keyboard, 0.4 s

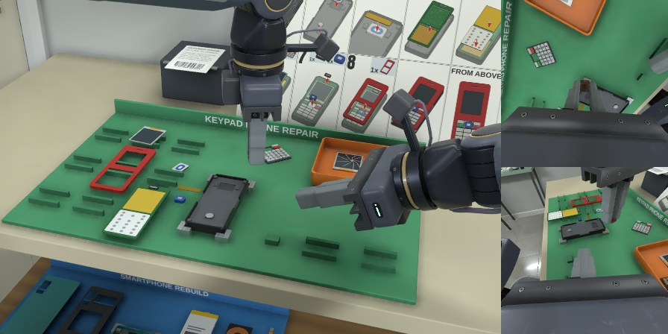R 79 408 596, -80 46 39, 43 0 90, 0. L 15 404 699, 0 100 0, 10 0 -99, 15. Camera 468, 1 52 85, 100 -2 0

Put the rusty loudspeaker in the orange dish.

L> d46 r4 w13 q13 x4
